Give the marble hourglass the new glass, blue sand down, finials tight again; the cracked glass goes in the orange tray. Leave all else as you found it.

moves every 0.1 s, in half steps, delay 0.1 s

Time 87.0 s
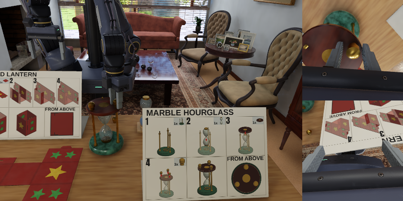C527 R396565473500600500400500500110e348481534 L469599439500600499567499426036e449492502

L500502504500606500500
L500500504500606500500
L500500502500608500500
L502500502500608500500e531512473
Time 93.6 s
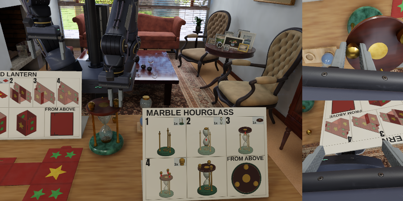C527 R396565473500600500400500500110e348481534 L469599439500600500400500503024e476489503

L498502504500430500500e463516473
L498502504500430500500
L498502504500430500500
L498502504500432500500
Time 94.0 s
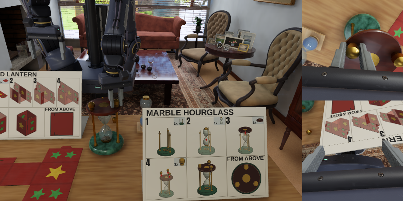C527 R396565473500600500400500500110e348481534 L469599439500600500412500452024e471489503

L498502504500430500500
L498502504500430500500
L498502504500432500500
L498502504500430500500
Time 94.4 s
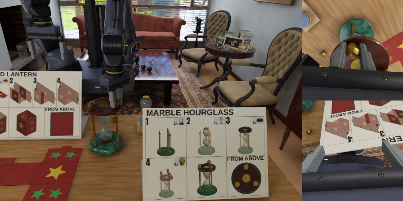C527 R396565473500600500400500500110e348481534 L469599439500600500448500415024e465489503

L498502504500430500500
L498502504500432500500
L498502504500432500500
L498502504500430500500
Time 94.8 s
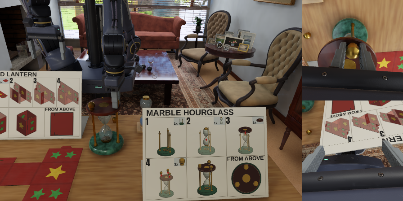C527 R396565473500600500400500500110e348481534 L469599439500600500497500400024e459489503

L498502504500432500500
L498502504500430500500e457528470
L498502504500430500500
L498502504500432500500
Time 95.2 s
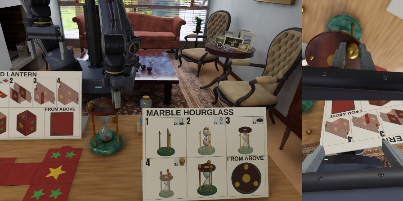C527 R396565473500600500400500500110e348481534 L469599439500600500547500412024e452491502

L498502504500430500500
L498502504500430500500
L500502502500434500500
L500502502500446500500
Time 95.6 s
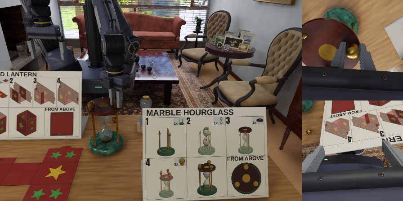C527 R396565473500600500400500500110e348481534 L469599439500600500585500447024e445493502

L500500502500456500500
L500500504498462500500
L500498504498464500500
L500498504500464500500
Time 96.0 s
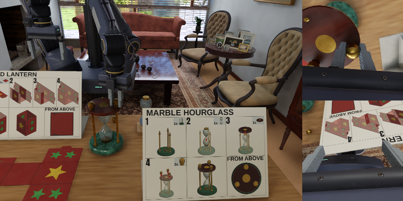C527 R396565473500600500400500500110e348481534 L469599439500600500597500475024e441495501

L500498504500462500500
L498498504500464500500
L498498504500466500500
L500500504500478500500
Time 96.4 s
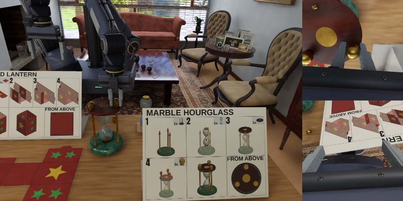C527 R396565473500600500400500500110e348481534 L469598439500600500600500506024e437497501

hold
L500500504
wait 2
L500496504
L500494504
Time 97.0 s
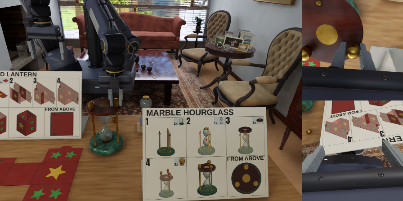C527 R396565473500600500400500500110e348481534 L469598439500600500599500512024e436498501

L500494502
L500494502
hold
hold
